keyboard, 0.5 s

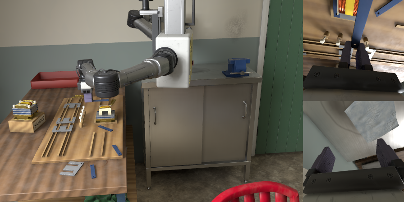R 177 421 2412, 0 100 0, -16 0 -99, 94. L -339 561 1573, -1 100 0, 7 0 -100, 15. Base. Camera 703, -1 35 94, 100 2 0

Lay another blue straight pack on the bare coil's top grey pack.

L> d21 f61 s10 x14
